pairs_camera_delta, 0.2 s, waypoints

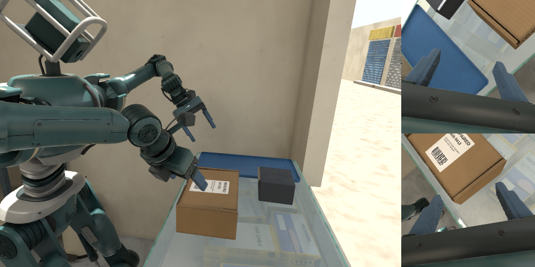R -32 107 596, 36 58 73, 81 20 -56, 80. L 8 -6 932, 54 84 7, -82 54 -19, 80. Base. Camera 466, 3 -95 -30

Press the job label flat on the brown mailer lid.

R: position x=+0 y=+0 z=-3 rotation rx=-0.4 ry=+0.4 rz=+0.2 | L: position x=+0 y=+1 z=+0 rotation rx=+0.2 ry=+0.0 rz=-0.1 | base forward=+0 left=+0 turn_left=+0.0
